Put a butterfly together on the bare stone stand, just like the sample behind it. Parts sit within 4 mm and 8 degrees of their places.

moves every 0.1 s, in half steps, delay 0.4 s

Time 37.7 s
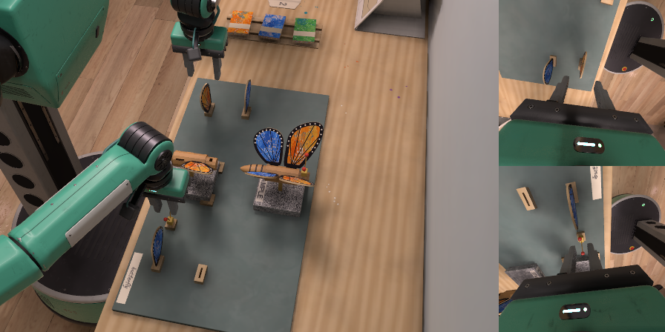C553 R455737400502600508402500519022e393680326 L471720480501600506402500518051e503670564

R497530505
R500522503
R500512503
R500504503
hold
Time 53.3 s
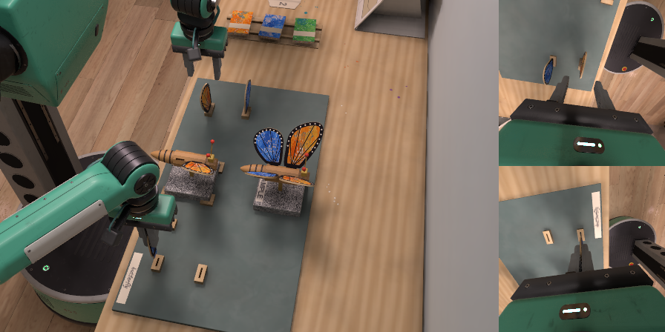C553 R451731380501600496401501515002e378676324 L471720480501600506402500518051e503670564

R503476526512468486500
R502478529514468486500
R504480530514468486500
R502482532512468486500
R502484534512468486500
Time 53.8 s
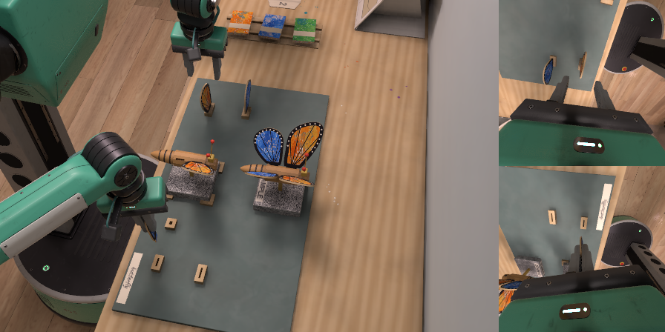C553 R451725384512599506401512490002e371674324 L471720480501600506402500518051e503670564

R503486536513468484500
R506488536514468486500
R504490535513468487500
R503492536512468486500
R503492536513468484500
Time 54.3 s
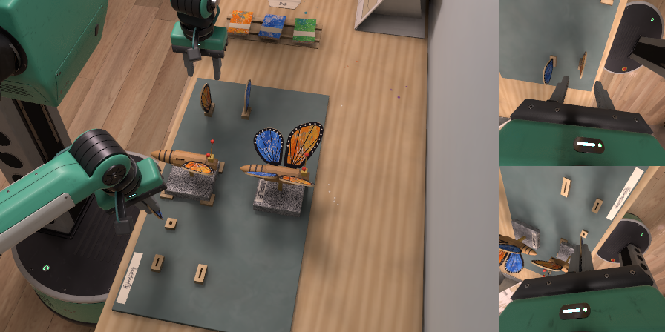C553 R452720392521595523411528464002e367672324 L471720480501600506402500518051e503670564

R503492536513466484500
R504494535513466484500
R507496535512468486500
R509498537513468487500e523504497
R509500537513468487500
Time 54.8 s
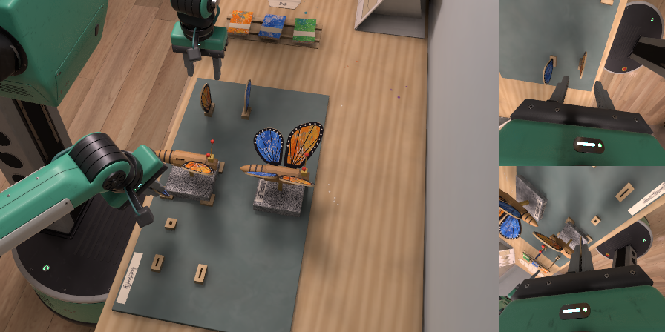C553 R454718401524588540430544444002e366673324 L471720480501600506402500518051e503670564

R509500537513468484500
R504504535513468484500
R504506530512470486500
R504506528511474489500
R505506522508478491500
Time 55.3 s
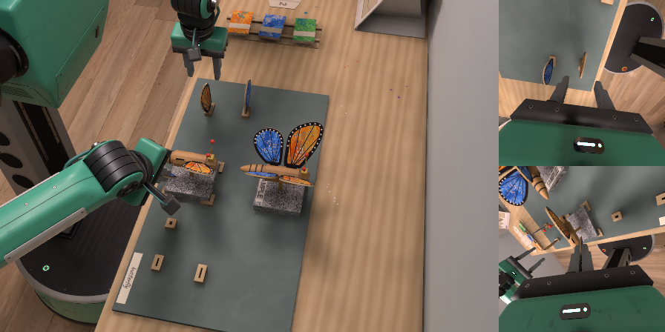C553 R456718410520580557456559432002e370674324 L471720480501600506402500518051e503671564

R504506518507482492500
R503504513503490495500
R503504510502494496500
R501504507
R498502504500500500500
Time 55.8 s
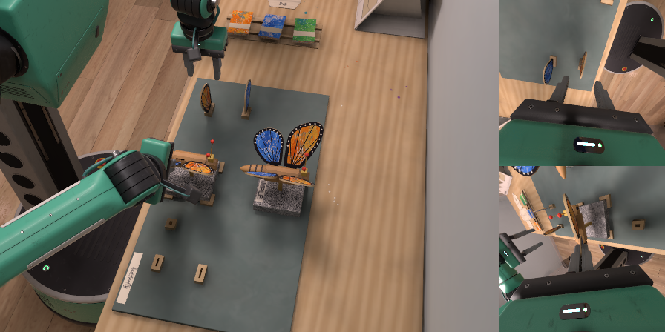C553 R458720417513572568480569431002e376677324 L471720480501600506402500518051e503671564

hold
hold
hold
hold
hold
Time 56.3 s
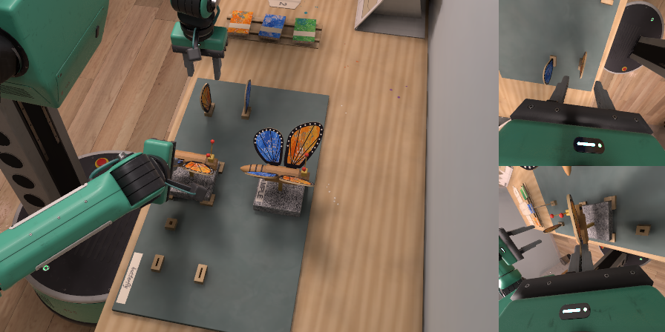C553 R458721419512571570485571431002e378679324 L471720480501600506402500518051e503671564

R498498504
R499500506
R501500507
R501502507
R501502507
hold
R498500504
hold
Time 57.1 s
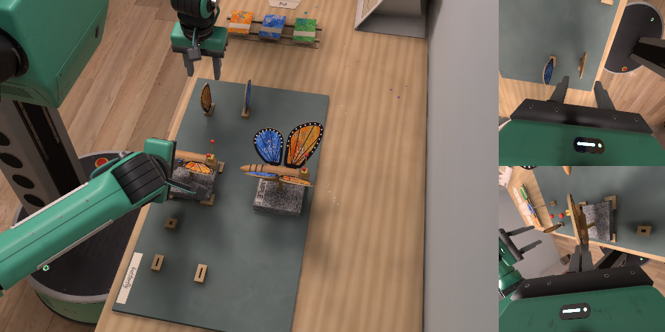C553 R459721419512571570484571431002e378679324 L471720480501600506402500518051e503671564

R500498503
hold
hold
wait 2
R498500504
R499502506
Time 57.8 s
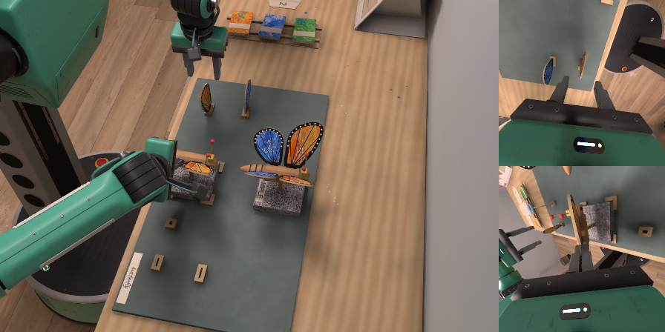C553 R459722420512571570484571431002e379680324 L471720480501600506402500518051e503671564

R498502507
R499502506
R499502506
R498500504
hold
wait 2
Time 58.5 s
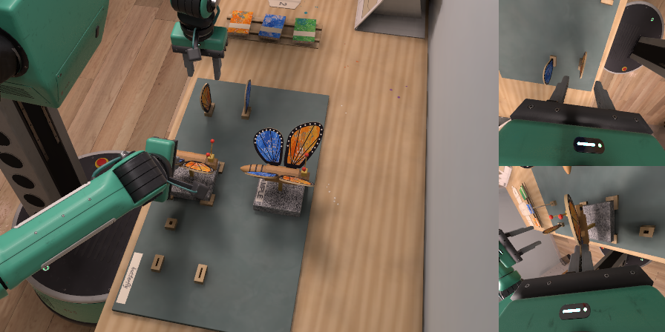C553 R459723421512571570485571431002e380680324 L471720480501600506402500518051e503671564

R500500503
R498502504
R499502506
R498504507
R501504507
R501504507
R499502506
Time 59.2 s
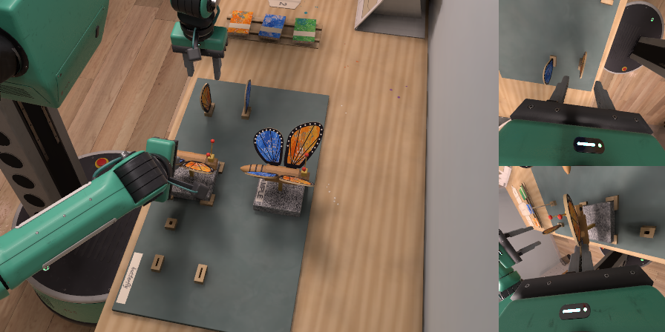C553 R459723421512571570484571431002e380680325 L471720480501600506402500518051e503671564

R499502506
hold
hold
hold
R498502504500500500524
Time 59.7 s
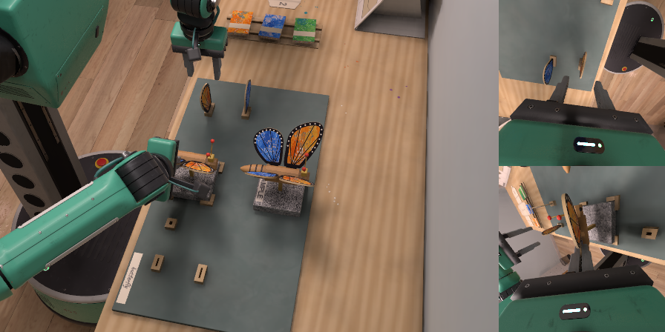C553 R459724422512571570485571431002e381681325 L471720480501600506402500518051e503671564

R498500501
hold
hold
R496494498
R495490494
R496484485
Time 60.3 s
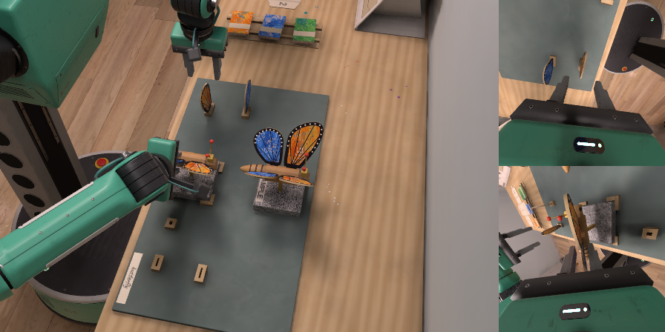C553 R459725422512570570484571431026e381681325 L471720480501600506402500518051e503671564

R494476477
R494468469
R494462467
R494460467
R494460467
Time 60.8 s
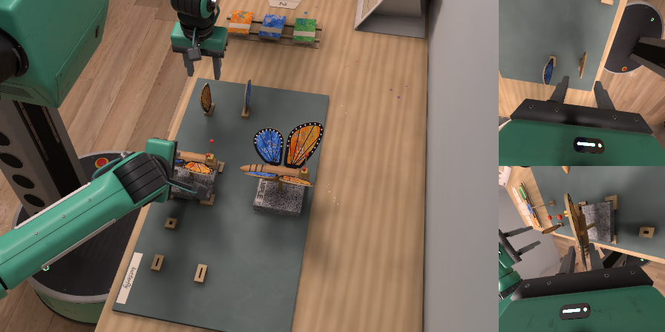C553 R459723421512571570485571431026e379680324 L471720480501600506402500518051e503671564

R494462467
R496462465
R496462465
R494462467
R494466469
